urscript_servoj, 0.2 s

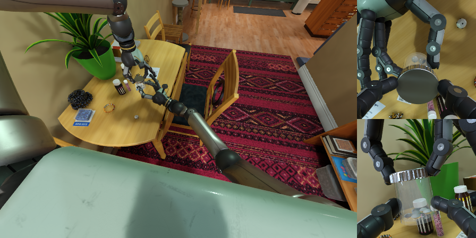R joints 28 -10 -41 61 -29 25 109, 558 309 142, 27 91 30, 96 -23 -15, 34, tips 0 -27 144, 23 77 145, 0 25 146, -23 78 145. L joints -53 139 47 95 -71 26 95, 562 318 190, 0 0 -100, -73 68 0, 45, tips 0 34 145, 23 -78 145, 0 -29 146, -23 -79 145. Torso joints 629. Camera 121 17 605, 50 11 -86, 21 -98 0
servoj([0.4860, -0.1694, -0.7243, 1.0688, -0.5085, 0.4329, 1.8969]) # right
rq_move(187) # right
set_thumb([0.000, -0.027, 0.144]) # right
set_index([0.023, 0.077, 0.145]) # right
set_middle([0.000, 0.025, 0.146]) # right
set_ring([-0.023, 0.078, 0.145]) # right
servoj([-0.9177, 2.4319, 0.8243, 1.6509, -1.2476, 0.4555, 1.6567]) # left
rq_move(163) # left
set_thumb([0.000, 0.034, 0.145]) # left
set_index([0.023, -0.078, 0.145]) # left
set_middle([0.000, -0.029, 0.146]) # left
set_ring([-0.023, -0.079, 0.145]) # left
set_torso([0.629])

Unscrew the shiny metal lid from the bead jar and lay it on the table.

servoj([0.4856, -0.1684, -0.7248, 1.0690, -0.5088, 0.4352, 1.8956]) # right
rq_move(217) # right
set_thumb([0.000, 0.003, 0.131]) # right
set_index([0.023, 0.078, 0.145]) # right
set_middle([0.000, -0.024, 0.116]) # right
set_ring([-0.023, 0.078, 0.144]) # right
servoj([-0.9101, 2.4339, 0.8242, 1.6494, -1.2524, 0.4610, 1.6512]) # left
rq_move(193) # left
set_thumb([0.000, 0.020, 0.142]) # left
set_middle([0.000, -0.005, 0.139]) # left
